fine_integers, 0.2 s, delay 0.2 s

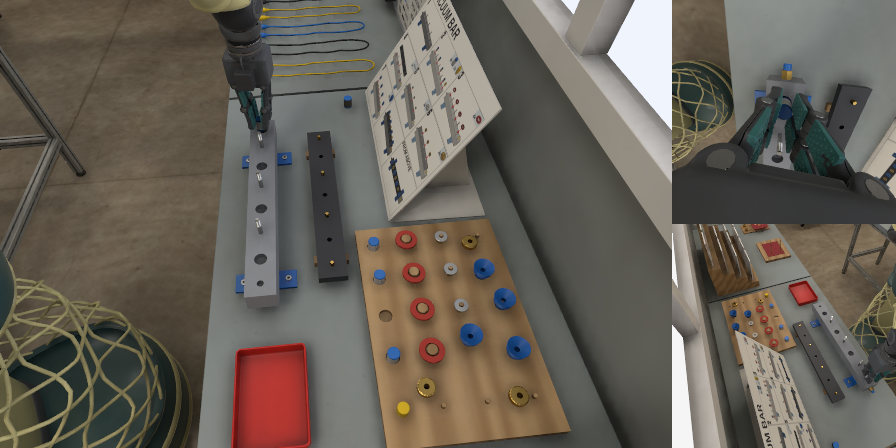R 728 11 91, 0 0 -100, 79 -61 0, 15. Camera 485 -692 668, 31 52 -80, 84 -54 -3
72849,1076,9142,28185,13810,-24,1537

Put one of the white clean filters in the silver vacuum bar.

72801,995,8816,28191,13812,-22,0
